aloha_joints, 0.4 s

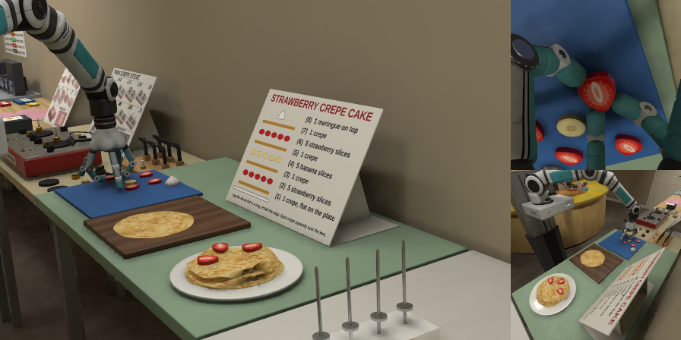R joints -34 72 58 0 49 34, 625 381 19, 0 0 -100, 100 0 0, 33, tips 0 -27 132, 107 -35 135, 14 19 132, -14 19 132, -105 -34 135. Torso joints 830. Base. Camera -314 -1355 544, 62 74 -26, 75 -65 -6
[-0.592, 1.262, 1.020, 0.001, 0.861, 0.595, 0.21, 0.000, -0.027, 0.132, 0.107, -0.035, 0.135, 0.014, 0.019, 0.132, -0.014, 0.019, 0.132, -0.105, -0.034, 0.135, 0.830, 0.000, 0.000, 0.000]

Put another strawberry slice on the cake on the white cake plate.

[-0.580, 1.170, 1.119, 0.001, 0.854, 0.584, 0.19, 0.000, -0.025, 0.131, 0.102, -0.033, 0.138, 0.013, 0.018, 0.133, -0.013, 0.019, 0.133, -0.103, -0.034, 0.137, 0.830, 0.000, 0.000, 0.000]
